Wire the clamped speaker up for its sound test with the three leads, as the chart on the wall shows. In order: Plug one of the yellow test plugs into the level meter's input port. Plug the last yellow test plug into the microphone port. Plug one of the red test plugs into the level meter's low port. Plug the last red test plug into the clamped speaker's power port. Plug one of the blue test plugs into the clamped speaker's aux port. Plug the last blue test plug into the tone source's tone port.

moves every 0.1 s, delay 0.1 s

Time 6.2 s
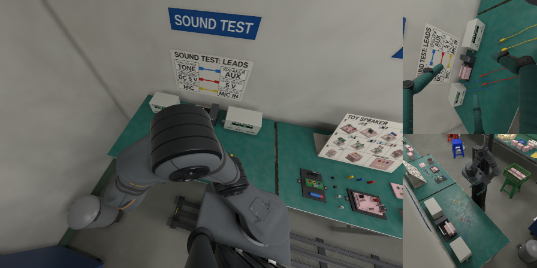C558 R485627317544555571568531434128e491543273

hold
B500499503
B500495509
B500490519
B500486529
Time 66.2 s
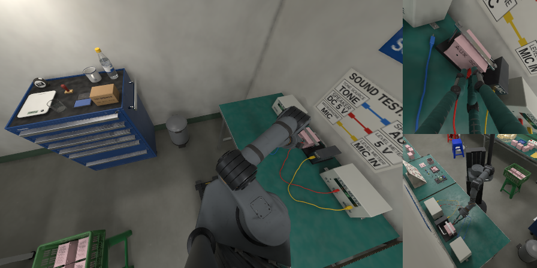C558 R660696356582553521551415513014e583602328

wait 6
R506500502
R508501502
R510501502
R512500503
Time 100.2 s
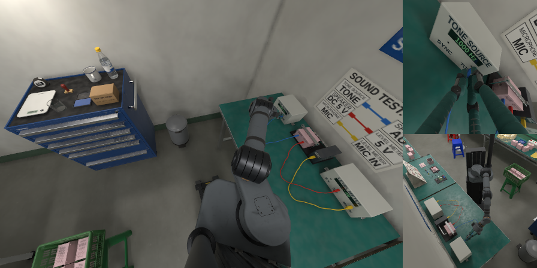C558 R643696411583552521550414513013e565618356

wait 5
R504499500
R502498499
R501498500
R501500501
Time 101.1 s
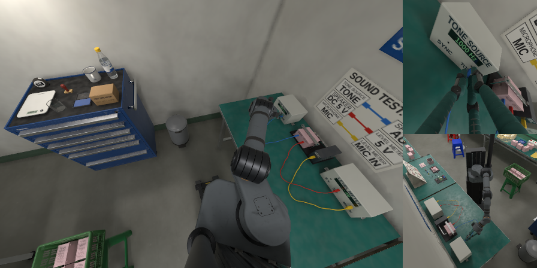C558 R642696411583552522550414513013e565617355

R502502500
R502503499
R502502497
R502500497
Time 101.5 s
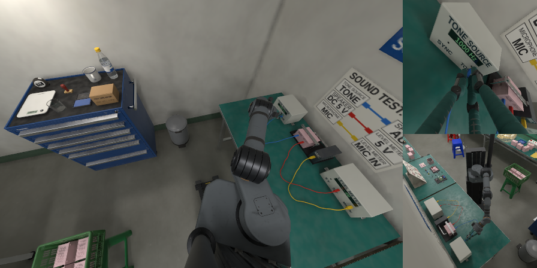C558 R643696411583551522549414513013e565618355

R502498498
R502497501
R504498502
R506500503
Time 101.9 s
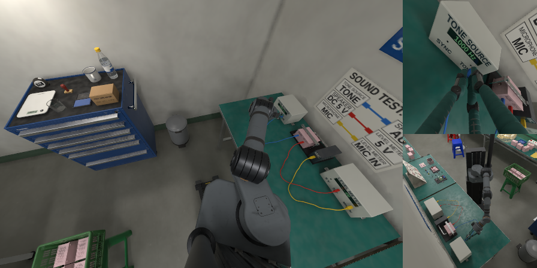C558 R643696410583552521550414513013e565617355

R507501503
R508501503
hold
hold
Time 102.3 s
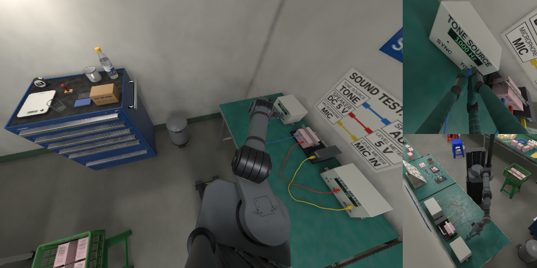C558 R643696411583552521550414513013e566618356

hold
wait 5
R506497501
R504496501
R502498502
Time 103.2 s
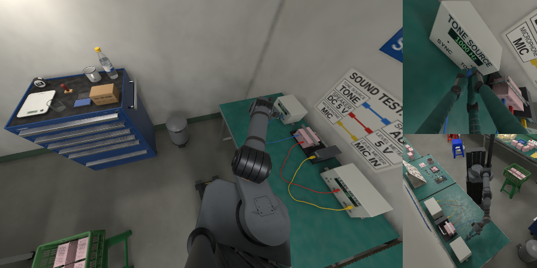C558 R643696411583552521550415513013e565617356

R502501503
R502503502
R503503500
R503500497
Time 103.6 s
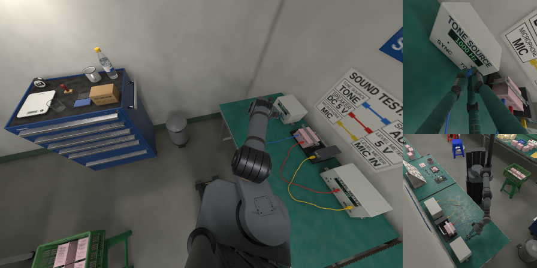C558 R643696411583551521550414513013e565618356

R503498496
R503496498
R503495501
R504497503
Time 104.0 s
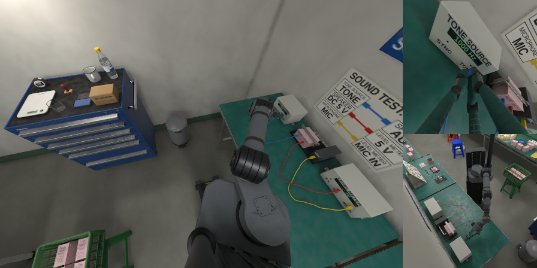C558 R643696410583552522550414513013e565617355

R505500502
R507501502
R508501503
hold
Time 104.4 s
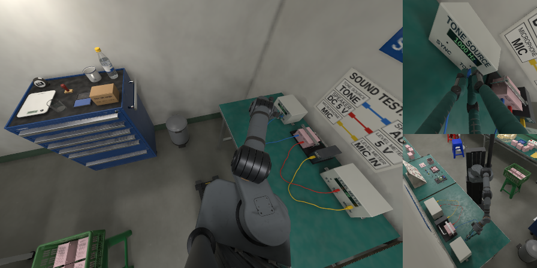C558 R643695411583552521550414513013e566617356

hold
hold
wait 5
R505499501
R501499500
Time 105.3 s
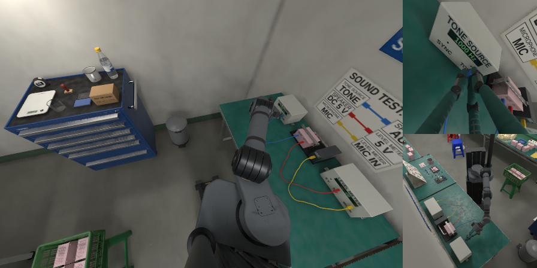C558 R643696411583552521550415513013e566617356

R497499499
R493499498
R491500498
R492500499
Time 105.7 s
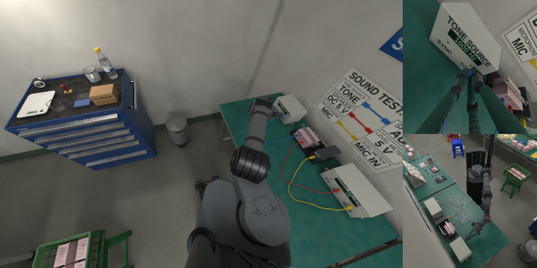C558 R641696410583551522549414513013e564617355

R495500499
R497500499
hold
R499500500
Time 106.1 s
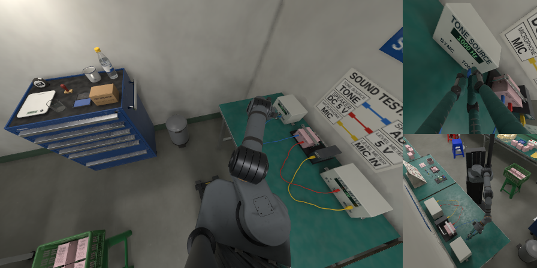C558 R639696410583551522549414513013e562616355

hold
hold
hold
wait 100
R502500501500498500500
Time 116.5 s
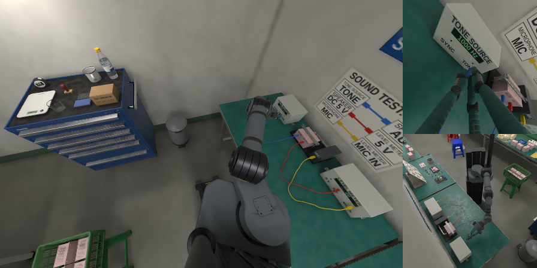C558 R639696410583551522549414513013e562616355

R504501503500495500500
R505501502
R504501502
R504500501
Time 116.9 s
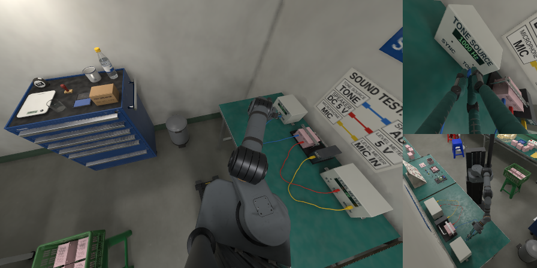C558 R640696411582551525549414515013e563616355

R504501501
R503500501
R502500501
R502500501
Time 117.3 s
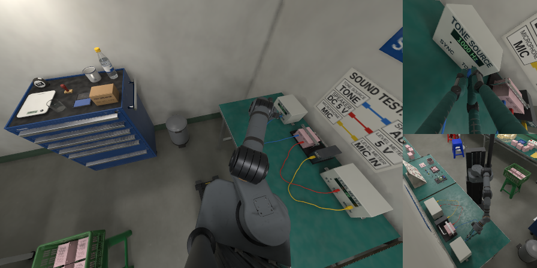C558 R642696411582551525549414515013e564616355

R503501501
R504501501
R504500501
R505499501
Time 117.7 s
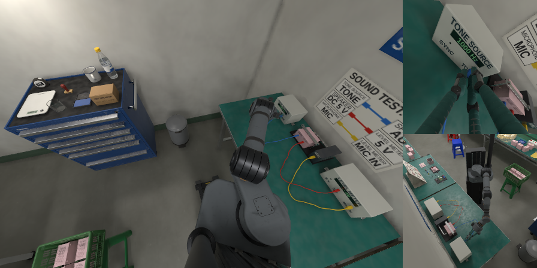C558 R643696412582551525549414515013e565617355

R505498501
R504498501
hold
hold
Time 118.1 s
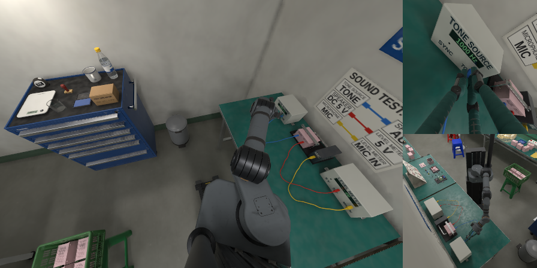C558 R644696412582552525550415515013e566617355

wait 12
R506499502
R510499503
R511499503
R512499503
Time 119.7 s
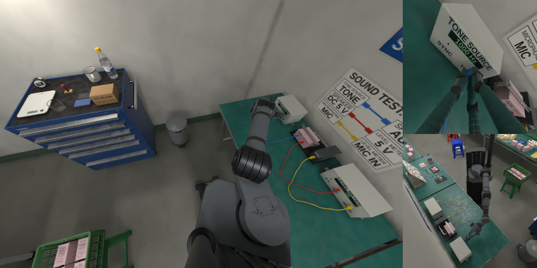C558 R645696412582552525550415515013e567617355

R512499504
hold
R506500502
R502500501
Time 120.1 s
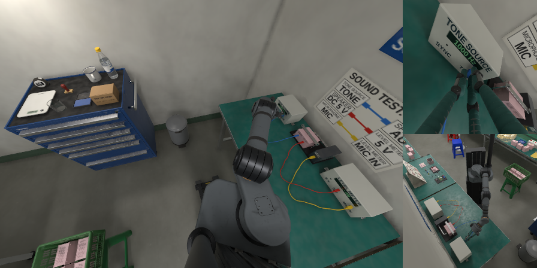C558 R646696413582552525550415515013e568618355

R499500500
R497499499
hold
hold
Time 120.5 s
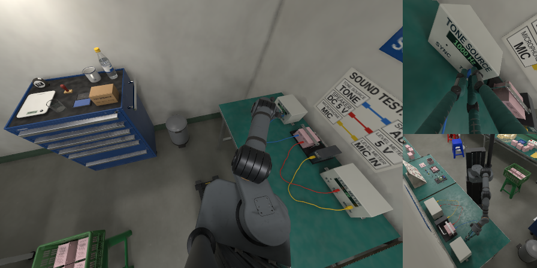C558 R645696412582551525549414515013e567618355

hold
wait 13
R497500500500500500514
R497500500500500500513
hold
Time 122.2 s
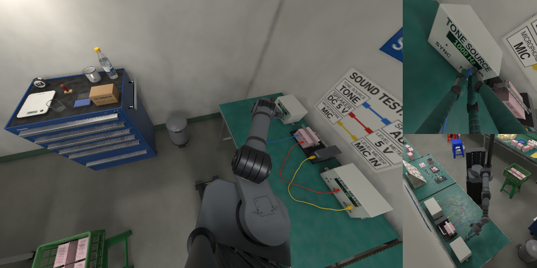C558 R646696412582551525549414515016e567618355

hold
R498497499500500500503
R494491499
R486482497500500500533
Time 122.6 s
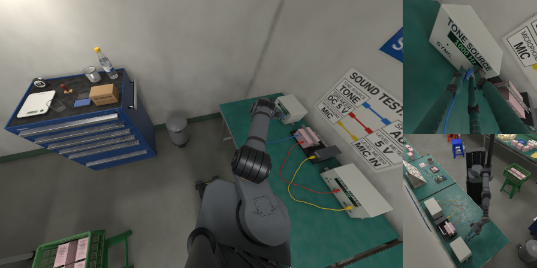C558 R645696412582551525549414515027e566617355

R478472493
R469466491
R461464489
R458466488
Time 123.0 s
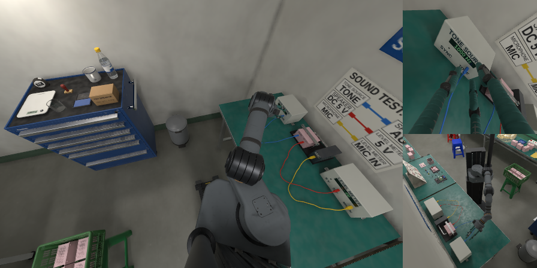C558 R636685410582551526549414515049e559604353

R459468487
R467475489
R477484493
R488493496
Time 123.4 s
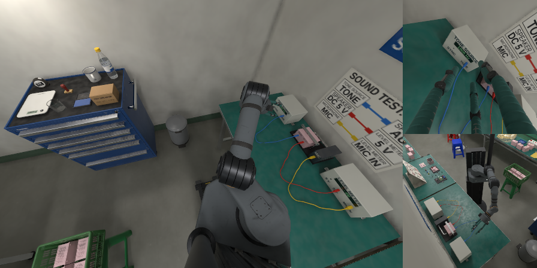C558 R619672405582551526549414515059e546589350

hold
R499500499
hold
hold
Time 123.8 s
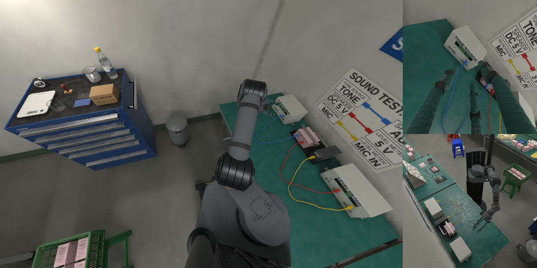C558 R616670404582551525549414515060e543587349

hold
hold
hold
hold
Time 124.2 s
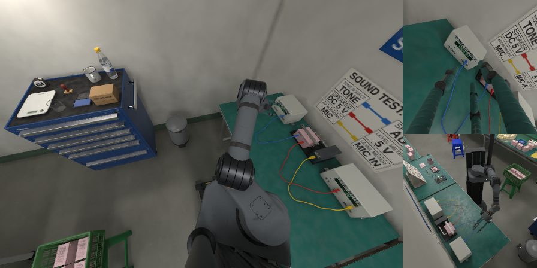C558 R616670404582551525549414515059e543587349

hold
hold
hold
hold
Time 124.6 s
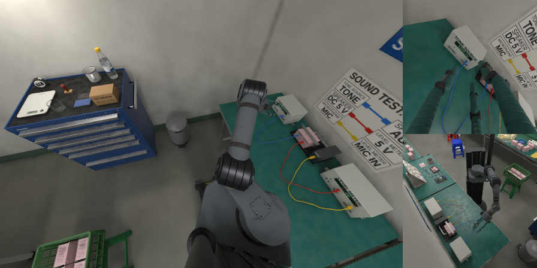C558 R616670404582551525549414515060e543587349

done
